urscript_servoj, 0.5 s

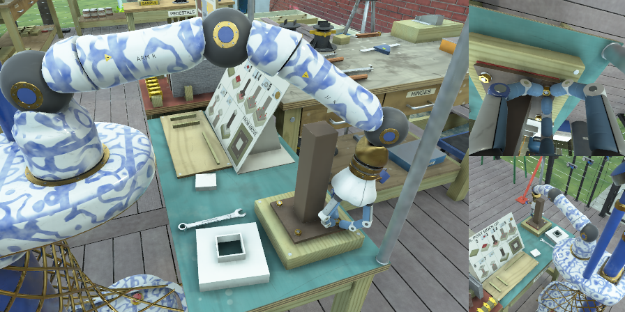R joints 11 73 -23 53 23 69 77, 588 -206 812, -19 6 -98, -32 -95 0, 14, tips 0 -15 133, 13 7 133, -14 8 133. Torso joints 580. Base. Camera 224 -611 1349, 25 78 -57, 95 -31 -2
servoj([0.1917, 1.2811, -0.4028, 0.9316, 0.4030, 1.2008, 1.3445])
rq_move(230)
set_thumb([0.000, -0.015, 0.133])
set_index([0.013, 0.007, 0.133])
set_middle([-0.014, 0.008, 0.133])
set_torso([0.580])
set_base([0.000, 0.000, 0.0000])

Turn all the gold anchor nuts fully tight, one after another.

servoj([0.1968, 1.2766, -0.3945, 0.9380, 0.4043, 1.1924, 1.3200])
rq_move(255)
set_thumb([0.000, -0.012, 0.131])
set_index([0.006, 0.003, 0.130])
set_middle([-0.006, 0.003, 0.130])
set_base([0.000, 0.000, 0.0001])
